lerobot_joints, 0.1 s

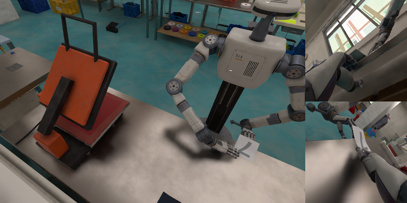R joints 55 18 -93 77 107 -41 -82, 439 76 722, 8 21 -97, -44 89 16, 29, tips 55 104 75, 27 144 97, 4 153 102, -17 145 97, -40 123 85. L joints -8 35 -78 79 -109 -100 136, 287 195 712, 95 5 -29, -29 -2 -96, 40, tips 15 -19 124, 21 -74 125, 4 -74 126, -12 -75 121, -28 -77 109. Torso joints 703. Base. Camera 1077 -57 1712, -60 -33 -73, -50 87 2
{"right_j1.pos": 55.5, "right_j2.pos": 18.4, "right_j3.pos": -93.1, "right_j4.pos": 76.8, "right_j5.pos": 106.7, "right_j6.pos": -41.5, "right_j7.pos": -82.2, "right_grip.pos": 31, "right_thumb_x.pos": 55.4, "right_thumb_y.pos": 103.9, "right_thumb_z.pos": 74.6, "right_index_x.pos": 27.4, "right_index_y.pos": 143.7, "right_index_z.pos": 97.1, "right_middle_x.pos": 4.2, "right_middle_y.pos": 153.1, "right_middle_z.pos": 102.0, "right_ring_x.pos": -17.4, "right_ring_y.pos": 145.1, "right_ring_z.pos": 97.1, "right_little_x.pos": -40.0, "right_little_y.pos": 122.8, "right_little_z.pos": 85.1, "left_j1.pos": -7.7, "left_j2.pos": 34.6, "left_j3.pos": -77.6, "left_j4.pos": 79.1, "left_j5.pos": -109.3, "left_j6.pos": -99.9, "left_j7.pos": 135.8, "left_grip.pos": 42, "left_thumb_x.pos": 14.7, "left_thumb_y.pos": -19.1, "left_thumb_z.pos": 124.3, "left_index_x.pos": 20.9, "left_index_y.pos": -74.0, "left_index_z.pos": 125.3, "left_middle_x.pos": 4.0, "left_middle_y.pos": -74.2, "left_middle_z.pos": 125.5, "left_ring_x.pos": -12.4, "left_ring_y.pos": -74.7, "left_ring_z.pos": 121.4, "left_little_x.pos": -27.6, "left_little_y.pos": -76.7, "left_little_z.pos": 109.4, "t1.pos": 702.8, "forward.pos": 0.0, "left.pos": 0.0, "turn_left.pos": 0.0}

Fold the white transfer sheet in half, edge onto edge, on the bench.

{"right_j1.pos": 56.0, "right_j2.pos": 18.1, "right_j3.pos": -94.0, "right_j4.pos": 76.7, "right_j5.pos": 105.6, "right_j6.pos": -41.3, "right_j7.pos": -81.2, "right_grip.pos": 28, "right_thumb_x.pos": 55.4, "right_thumb_y.pos": 103.9, "right_thumb_z.pos": 74.6, "right_index_x.pos": 28.2, "right_index_y.pos": 143.3, "right_index_z.pos": 97.4, "right_middle_x.pos": 6.7, "right_middle_y.pos": 148.4, "right_middle_z.pos": 106.7, "right_ring_x.pos": -18.1, "right_ring_y.pos": 144.5, "right_ring_z.pos": 97.1, "right_little_x.pos": -39.9, "right_little_y.pos": 122.8, "right_little_z.pos": 85.1, "left_j1.pos": -9.9, "left_j2.pos": 41.5, "left_j3.pos": -76.5, "left_j4.pos": 94.6, "left_j5.pos": -104.2, "left_j6.pos": -92.4, "left_j7.pos": 128.6, "left_grip.pos": 42, "left_thumb_x.pos": 14.8, "left_thumb_y.pos": -18.9, "left_thumb_z.pos": 124.0, "left_index_x.pos": 20.8, "left_index_y.pos": -74.0, "left_index_z.pos": 126.0, "left_middle_x.pos": 4.1, "left_middle_y.pos": -74.3, "left_middle_z.pos": 125.5, "left_ring_x.pos": -12.4, "left_ring_y.pos": -74.5, "left_ring_z.pos": 121.3, "left_little_x.pos": -27.2, "left_little_y.pos": -76.4, "left_little_z.pos": 109.4, "t1.pos": 703.0, "forward.pos": 0.0, "left.pos": 0.0, "turn_left.pos": 0.0}
